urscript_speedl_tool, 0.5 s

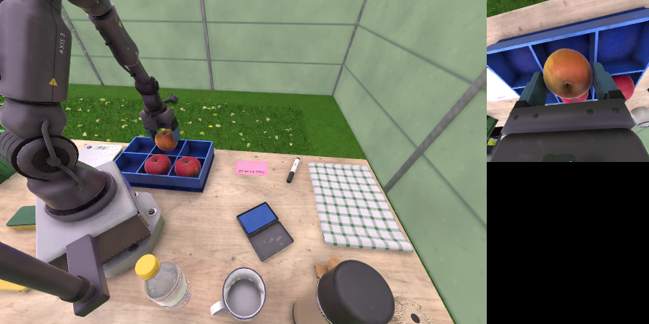R -283 404 549, 0 100 0, 99 0 -11, 77. Camera 530, 0 70 72, 100 0 0

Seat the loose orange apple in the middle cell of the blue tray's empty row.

speedl(in_tool([0.000, 0.000, 0.082, 0.00, 0.00, -0.01]), a=5)
rq_move(9)
